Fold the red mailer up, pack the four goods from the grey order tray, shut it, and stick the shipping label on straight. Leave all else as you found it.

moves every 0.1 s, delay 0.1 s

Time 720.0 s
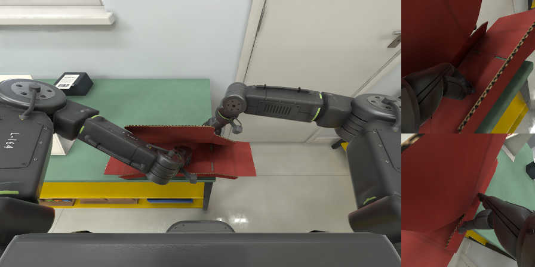C555 R516621329532595497406533508080t515524605i523625575m504629586r485622582l468604571e591562301 L487633310500600501469501405000t512458602i518463604m505460604r490458602l477456592e413556306 E500554

R500500517495498514500i510500498
R501502520492499516500i506499500
R502504521490500516500i499498503
R503507521488500515500i490495507
R504509520487501514500i487490513
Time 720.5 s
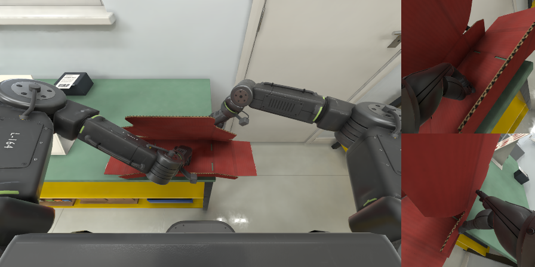C555 R516622336514598489401515505080t515524605i531626573m504629586r485622582l468604571e593567300 L487633310500600501469501405000t512458602i518463604m505459604r490458602l477456592e413556306 E500554

R506512520486502512500i487489512
R509514520487502511500i489490509
R515514517490502508500i496493506
R520513513493502506500i505503498
R525510509498501503500i508507494e503503496
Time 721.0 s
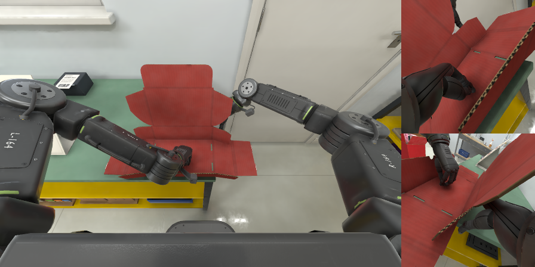C555 R519627344496595470400498506080t515524605i513613588m504629586r485622582l468604571e588574300 L487633310500600501469501405000t512458602i518463604m505460604r490458602l477456592e414556306 E500554

R528508505502500501500i510509491
R530506502504500499500i507506493
R531506501505500498500i503502498
R531505501506500497500
R531504501507499497500
